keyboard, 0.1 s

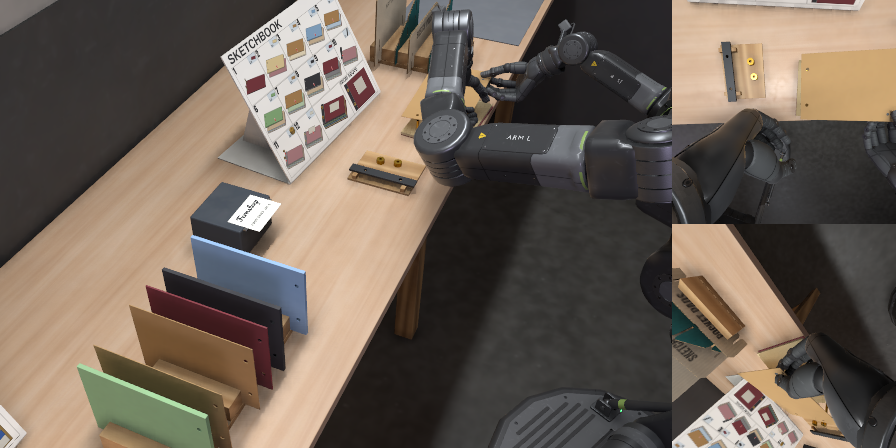R 351 931 1582, -97 7 23, 11 98 15, 0, tips 15 41 124, 22 52 125, 4 52 125, -12 51 122, -27 50 109. L 290 864 1359, 75 62 24, 63 -77 3, 24, tips 15 -27 125, 21 -66 125, 4 -66 125, -12 -67 122, -28 -69 109. Base. Camera 1016, 0 66 75, 100 0 0

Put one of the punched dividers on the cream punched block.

R> d2 s2 e1 L> x1
